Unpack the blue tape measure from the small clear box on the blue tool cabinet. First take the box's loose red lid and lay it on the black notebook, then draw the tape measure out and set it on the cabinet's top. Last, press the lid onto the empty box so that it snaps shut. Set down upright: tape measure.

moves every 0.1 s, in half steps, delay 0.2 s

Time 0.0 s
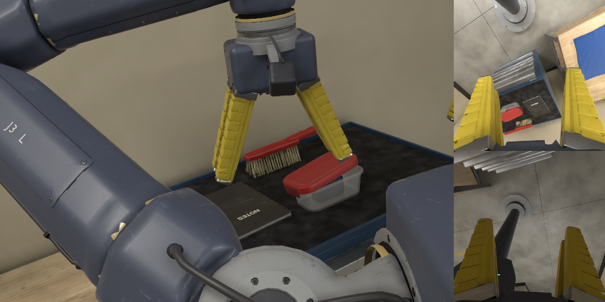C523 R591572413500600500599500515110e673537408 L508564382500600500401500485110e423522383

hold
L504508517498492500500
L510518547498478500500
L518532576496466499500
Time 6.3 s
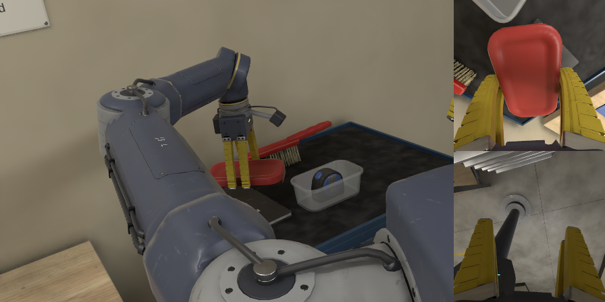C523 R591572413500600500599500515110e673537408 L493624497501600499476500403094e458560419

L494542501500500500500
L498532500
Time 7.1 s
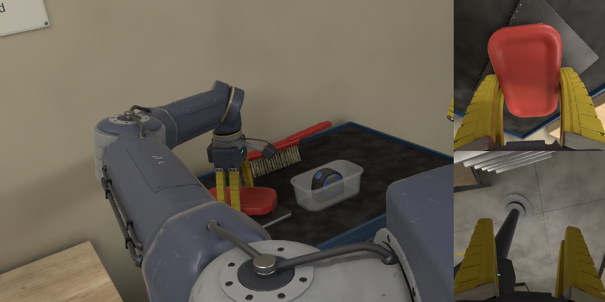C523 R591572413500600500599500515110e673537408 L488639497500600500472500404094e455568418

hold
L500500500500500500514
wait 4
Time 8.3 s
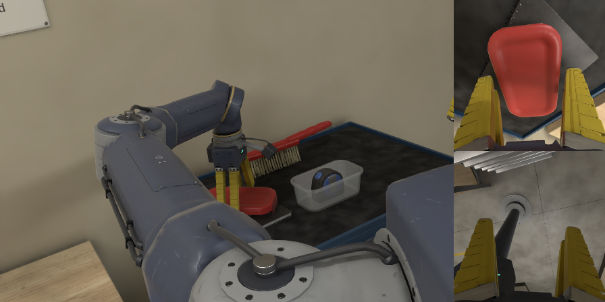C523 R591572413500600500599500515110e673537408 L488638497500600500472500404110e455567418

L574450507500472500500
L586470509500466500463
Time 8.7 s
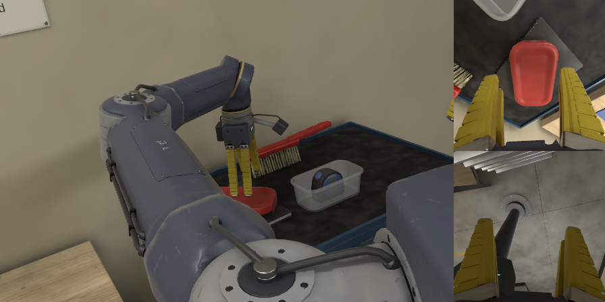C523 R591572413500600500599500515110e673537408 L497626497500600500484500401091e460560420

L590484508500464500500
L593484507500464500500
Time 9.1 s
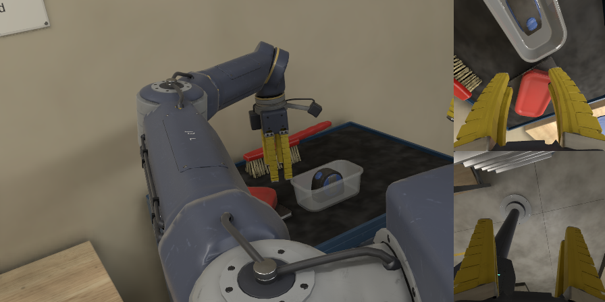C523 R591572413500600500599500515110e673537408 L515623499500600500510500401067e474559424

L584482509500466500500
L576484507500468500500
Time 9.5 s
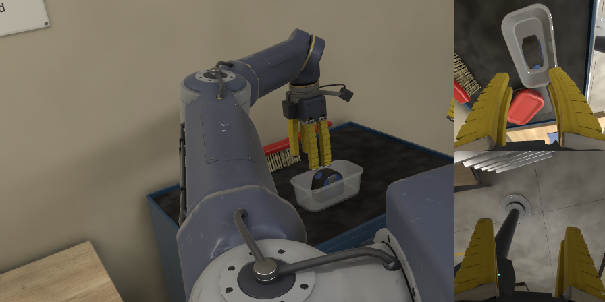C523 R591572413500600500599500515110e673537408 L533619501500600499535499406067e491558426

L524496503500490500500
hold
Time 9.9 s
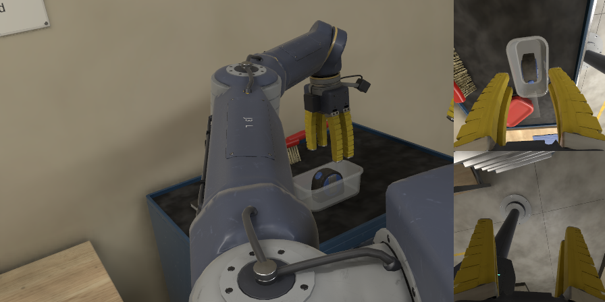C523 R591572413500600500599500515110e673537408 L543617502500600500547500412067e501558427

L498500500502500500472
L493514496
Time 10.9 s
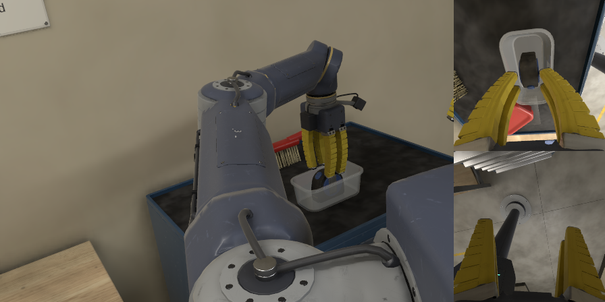C523 R591572413500600500599500515110e673537408 L540627500500600500548500412034e494563427

hold
hold
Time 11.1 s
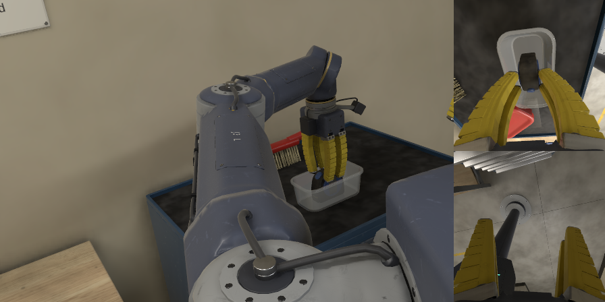C523 R591572413500600500599500515110e673537408 L539630500500600500547500412034e494565427

L500498500500500500477
hold
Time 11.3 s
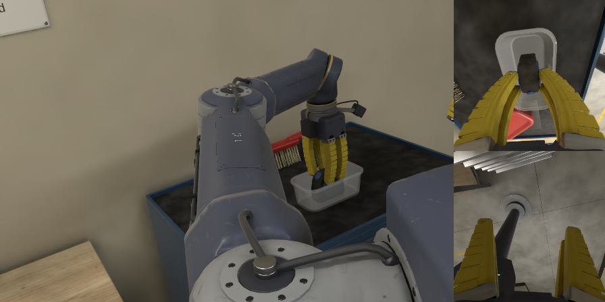C523 R591572413500600500599500515110e673537408 L539631500500600500548500412034e494565427

hold
hold
hold
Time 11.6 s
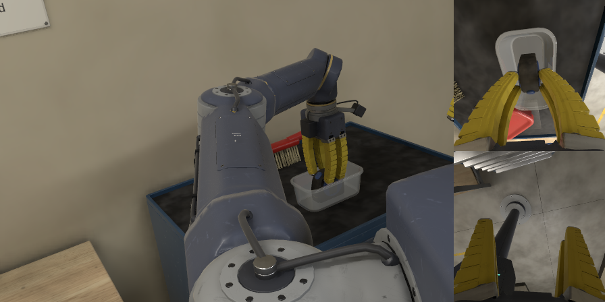C523 R591572413500600500599500515110e673537408 L539630500500600500548500412034e494565427

hold
hold
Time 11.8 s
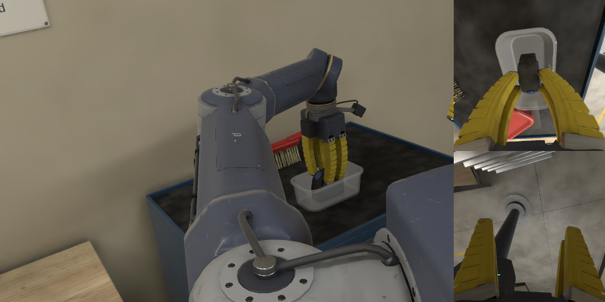C523 R591572413500600500599500515110e673537408 L539630500500600500548500412032e494565427

hold
hold
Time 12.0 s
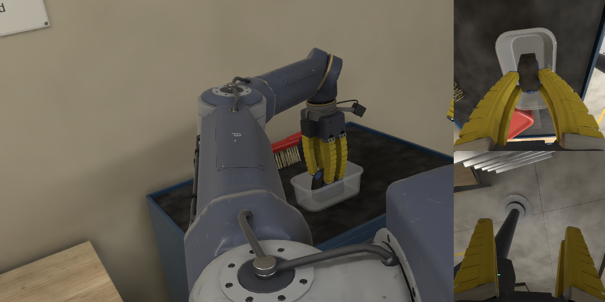C523 R591572413500600500599500515110e673537408 L539630500500600500548500412030e494565427

hold
L500474502e502492500
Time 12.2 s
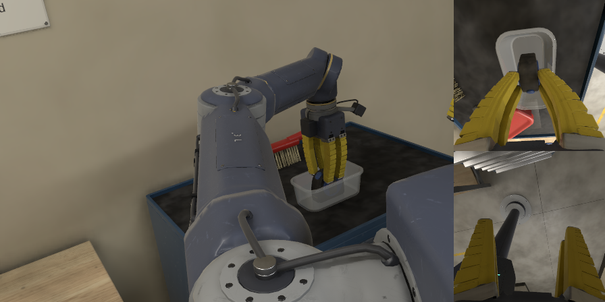C523 R591572413500600500599500515110e673537408 L539630500500600500548500412029e494565427

L500442502
L495410497
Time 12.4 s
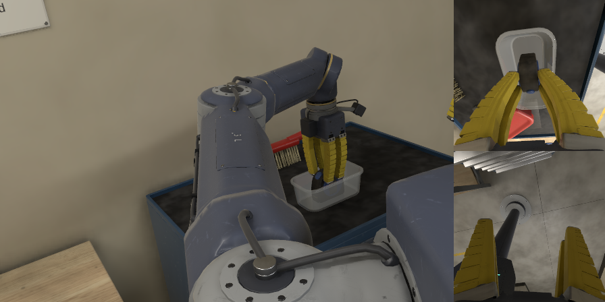C523 R591572413500600500599500515110e673537408 L539630500500600500548500412029e494565427

L487404483
L467430458
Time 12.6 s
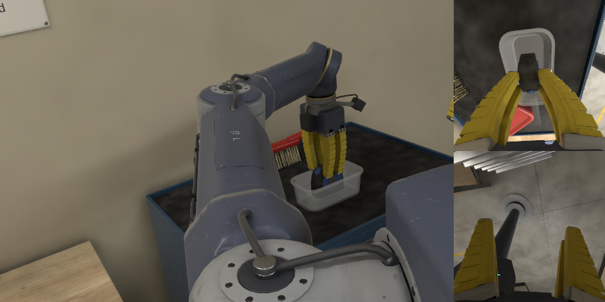C523 R591572413500600500599500515110e673537408 L539625500500600500548500412029e494563427

L446468430
L433496415
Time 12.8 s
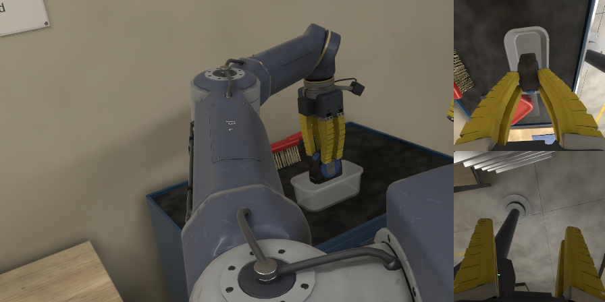C523 R591572413500600500599500515110e673537408 L538615499500600501547501412029e491557426

L433504413
L434506411
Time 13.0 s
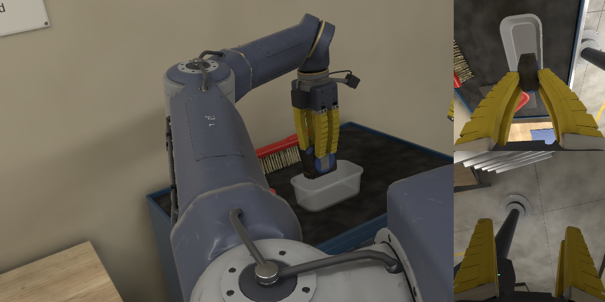C523 R591572413500600500599500515110e673537408 L533611492499600501548502412029e480553424

L432508411
L434520411e399520457
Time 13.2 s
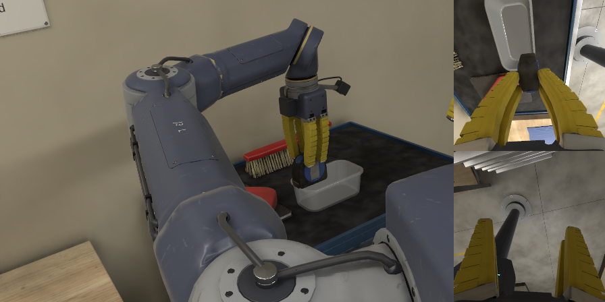C523 R591572413500600500599500515110e673537408 L525612481500600502547502412029e461553419

L442536419
L463560447
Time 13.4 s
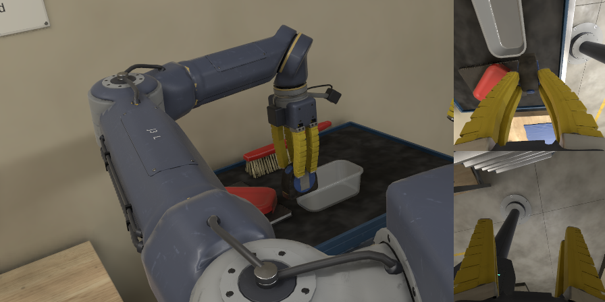C523 R591572413500600500599500515110e673537408 L520613474500600501547501412029e455553417

L482570478
L495564495
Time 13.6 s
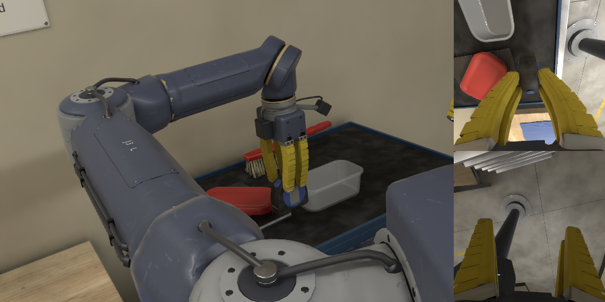C523 R591572413500600500599500515110e673537408 L514616466500600501548501412029e446556412

L498544498
L500530498
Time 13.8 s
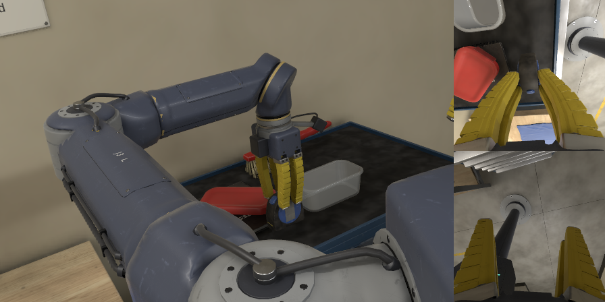C523 R591572413500600500599500515110e673537408 L512623463500600500548500412029e443561411

L500522498
L500512500
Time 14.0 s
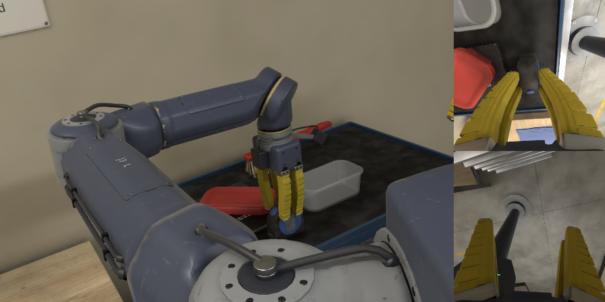C523 R591572413500600500599500515110e673537408 L511628463500600500548500412029e443564411

L500502500
hold
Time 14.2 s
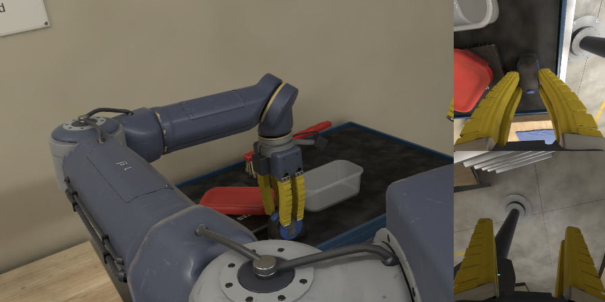C523 R591572413500600500599500515110e673537408 L511631463500600500548500412029e442565411

hold
L500498500
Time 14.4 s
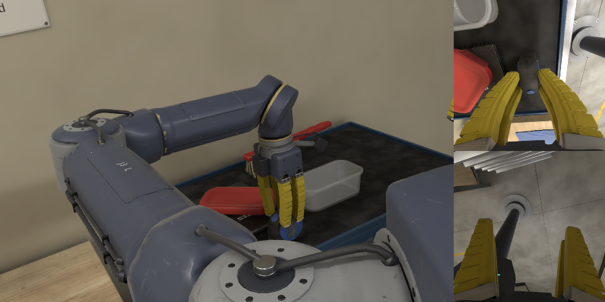C523 R591572413500600500599500515110e673537408 L511631463500600500548500412029e443566411

hold
hold
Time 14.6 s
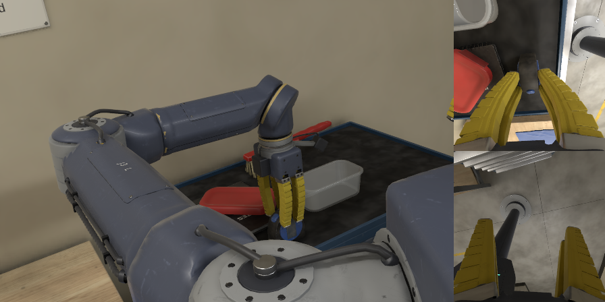C523 R591572413500600500599500515110e673537408 L511631463500600500548500412029e442566411

hold
L500500500500500500525
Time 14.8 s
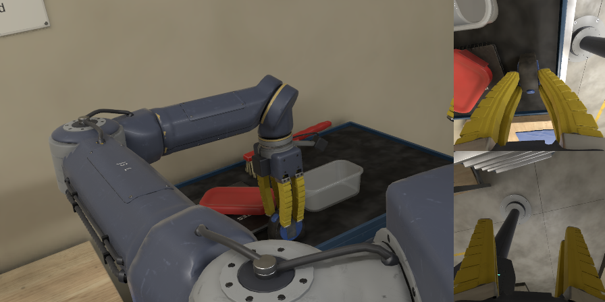C523 R591572413500600500599500515110e673537408 L511631463500600500548500412029e442565411

hold
hold
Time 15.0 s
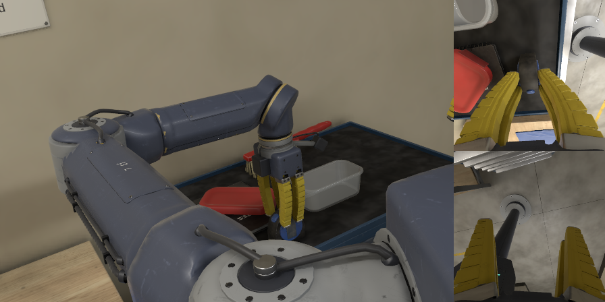C523 R591572413500600500599500515110e673537408 L511631463500600500548500412029e442565411

hold
hold
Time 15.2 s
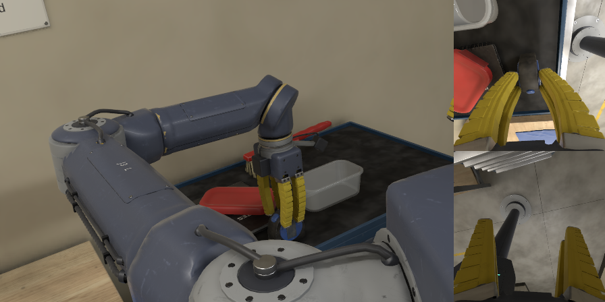C523 R591572413500600500599500515110e673537408 L511631463500600500548500412039e442566411

hold
L500490502500500500509
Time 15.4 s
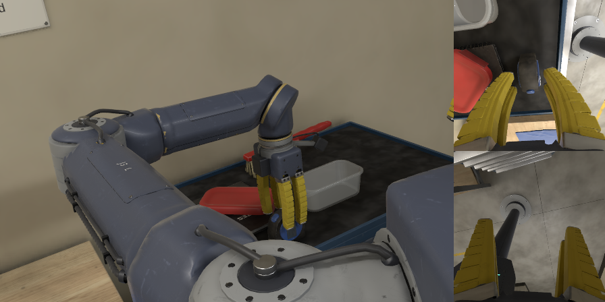C523 R591572413500600500599500515110e673537408 L511631463500600500548500412050e442565411

L499460506500502500500
L492442517500510500540
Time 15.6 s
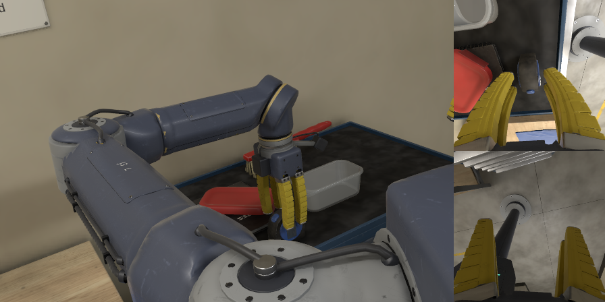C523 R591572413500600500599500515110e673537408 L511630463500600500548500412060e442565411

L480452536500524500540
L468480552500536500540
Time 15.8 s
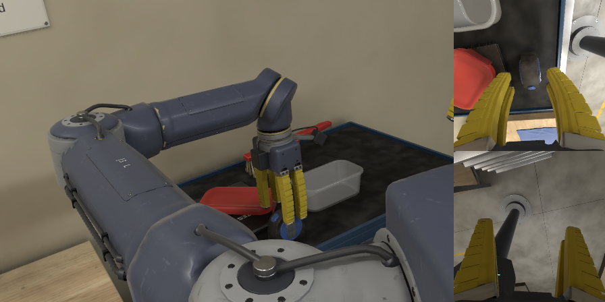C523 R591572413500600500599500515110e673537408 L511626464500600500546500411064e443564411

L464496558500540500500
L465504556500540500500
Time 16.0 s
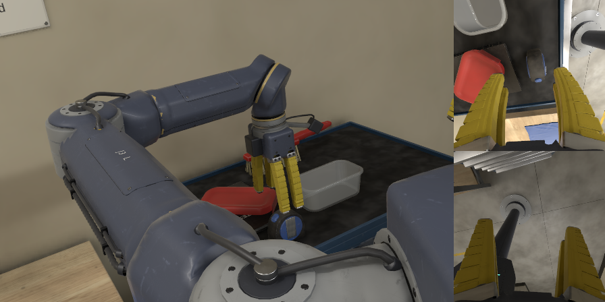C523 R591572413500600500599500515110e673537408 L508622469500600500534500406095e444558412

L466506560500540500500
L466506562500540500500
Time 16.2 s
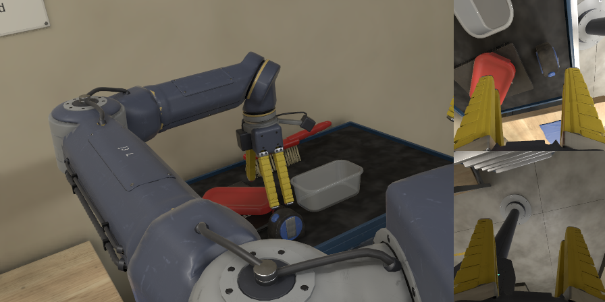C523 R591572413500600500599500515110e673537408 L504622475500600500520500402109e445558412

L464506560502542500500
L465508556502540500500
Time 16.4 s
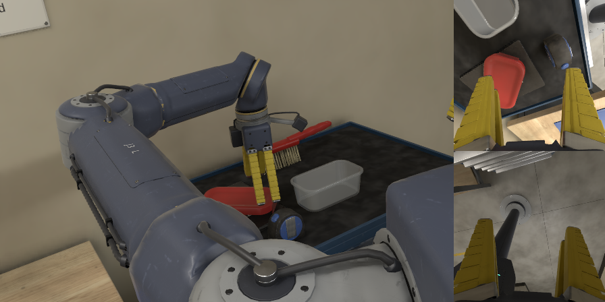C523 R591572413500600500599500515110e673537408 L501623480501600499509499400110e446557413

L465508556502538500500
L470508551502534500500
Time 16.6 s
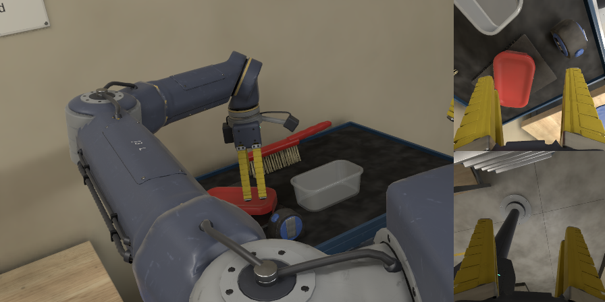C523 R591572413500600500599500515110e673537408 L497623487501600499491500400110e450557415

L477506538502526502500
L485504523502516502500
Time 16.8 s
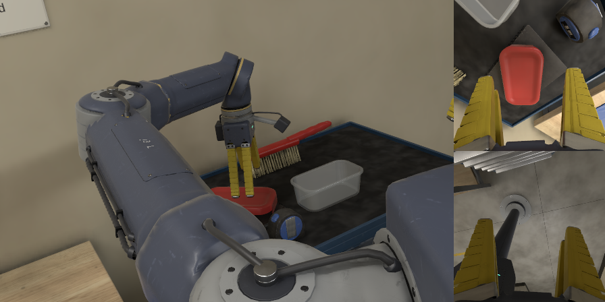C523 R591572413500600500599500515110e673537408 L494624492501600499481500402110e452557416

hold
hold
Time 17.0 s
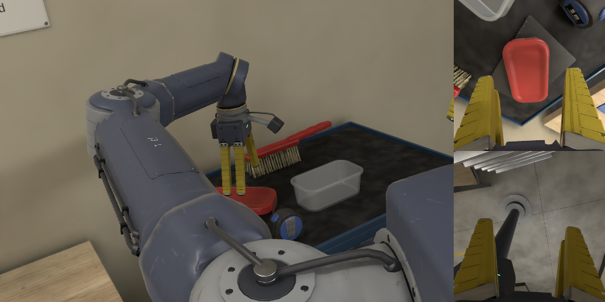C523 R591572413500600500599500515110e673537408 L492625495500600499473499404110e455558417

hold
hold
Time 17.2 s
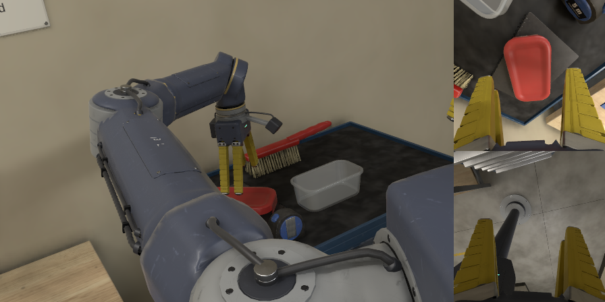C523 R591572413500600500599500515110e673537408 L492625496500600500472500404110e456558418

L489522504
L480544506
L478556505
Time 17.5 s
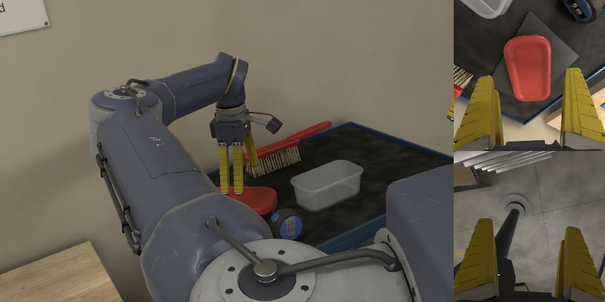C523 R591572413500600500599500515110e673537408 L492625496500600500472500404110e456558418

L487550503500500500492
L494544501
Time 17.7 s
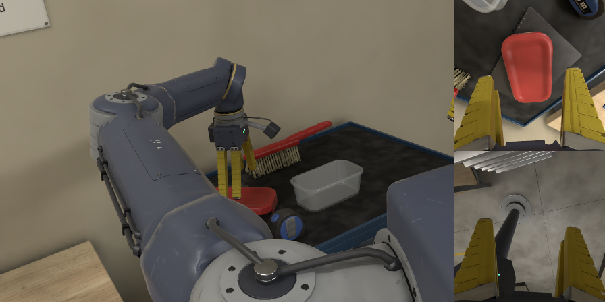C523 R591572413500600500599500515110e673537408 L490629496500600500472500404110e455560418

L498538502
L500522502
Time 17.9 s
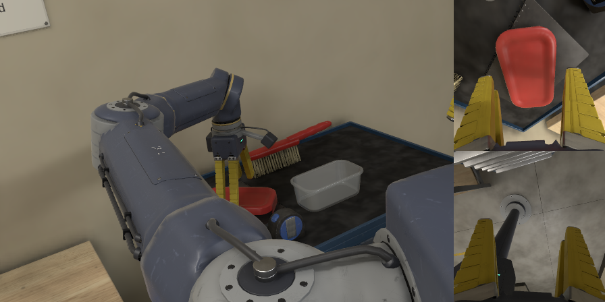C523 R591572413500600500599500515110e673537408 L488634497500600500472500404110e455564418

hold
hold
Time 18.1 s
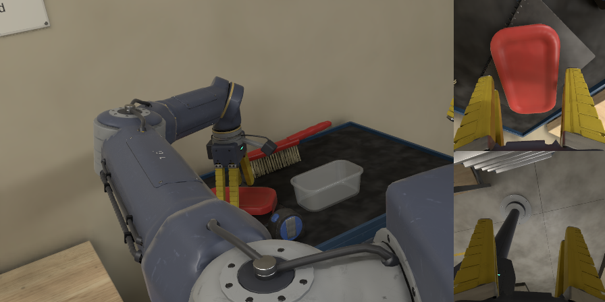C523 R591572413500600500599500515110e673537408 L488639497500600500472500404102e456567418

L500498500500500500475
hold
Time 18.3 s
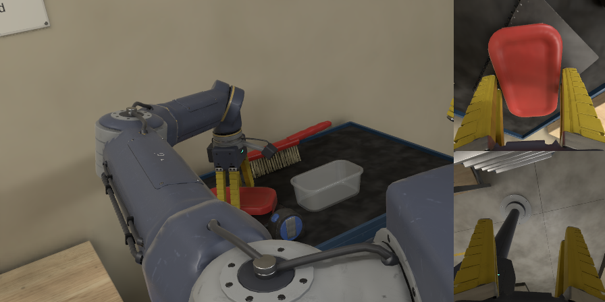C523 R591572413500600500599500515110e673537408 L488639497500600500472500404102e456567418

L500500500
hold
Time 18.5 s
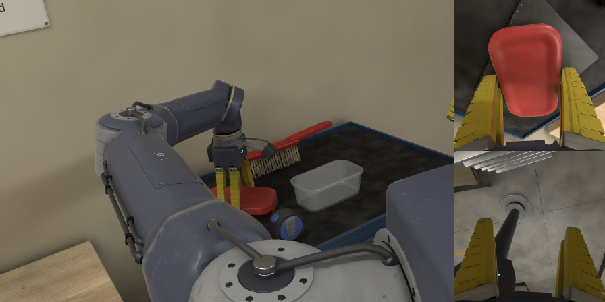C523 R591572413500600500599500515110e673537408 L488639497500600500472500404096e456567418

hold
hold
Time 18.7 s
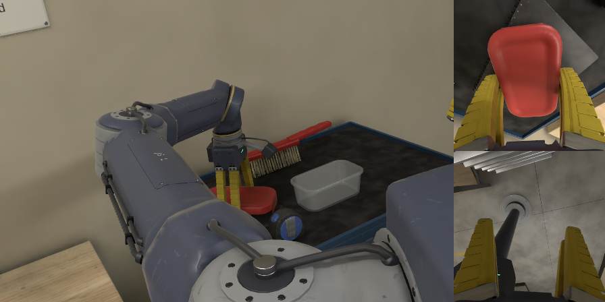C523 R591572413500600500599500515110e673537408 L488639497500600500472500404094e456566418

L500468500
L502434500
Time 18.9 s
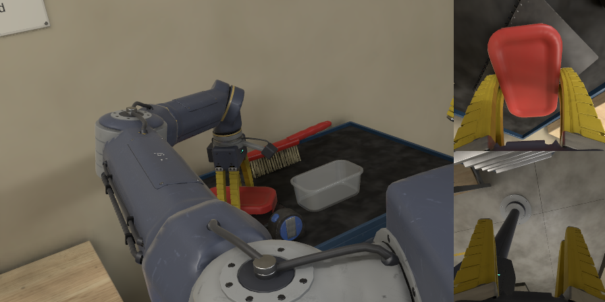C523 R591572413500600500599500515110e673537408 L488639497500600500472500404094e456567418

L512404501502494498500
L527406500502486498500
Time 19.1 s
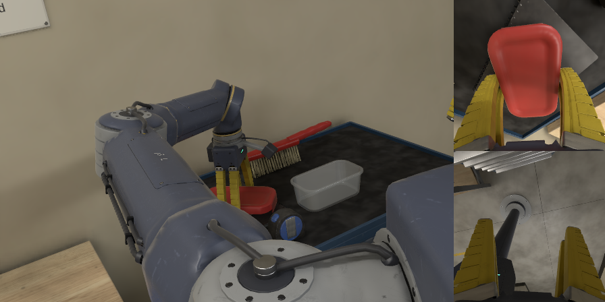C523 R591572413500600500599500515110e673537408 L488638497500600500472500404094e456566418

L555434502502476498500
L580472502502468498500
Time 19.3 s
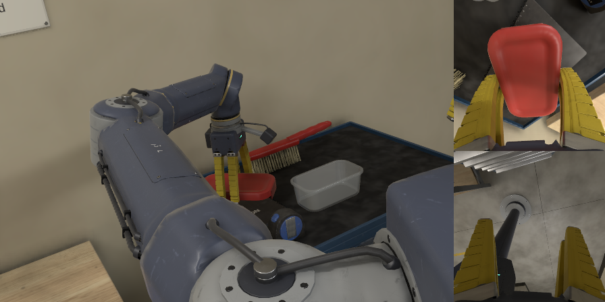C523 R591572413500600500599500515110e673537408 L489628497500600501473501404094e455560418

L594498503502462498500
L593502505505460497500e543516518
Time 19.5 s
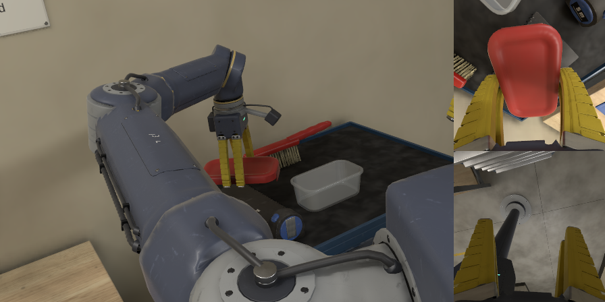C523 R591572413500600500599500515110e673537408 L493620497501600502481502402094e457555418

L593502505505460495500
L591502504507460497500
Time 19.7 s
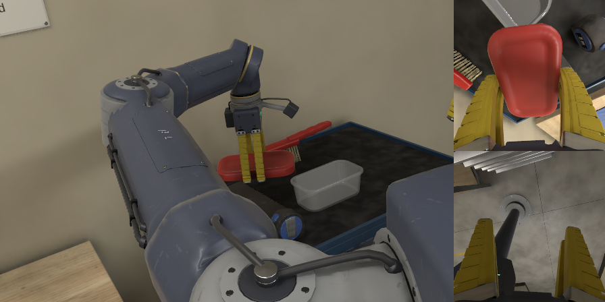C523 R591572413500600500599500515110e673537408 L505619497501600503498503400094e464556421

L592502502507460497500
L593502498505462497500
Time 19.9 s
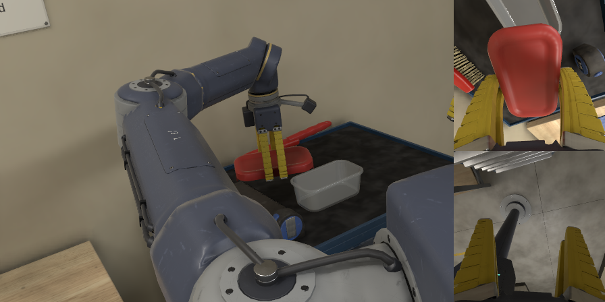C523 R591572413500600500599500515110e673537408 L512620498502600505509505400094e466557422

L584504500505464497500
L575508503505466497500
